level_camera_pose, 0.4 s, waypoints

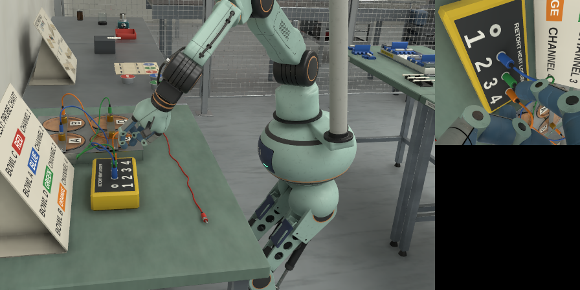R -192 538 1236, -51 84 20, -69 -54 48, 26, tips 0 28 102, 15 9 146, -15 9 146. Base. Camera 689, 2 39 92, 100 -5 0
R452634559449584520431446548026t500500500i500500500m500500500 B500500500

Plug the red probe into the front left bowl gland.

R465623556475597498432484571026t500500499i501501500
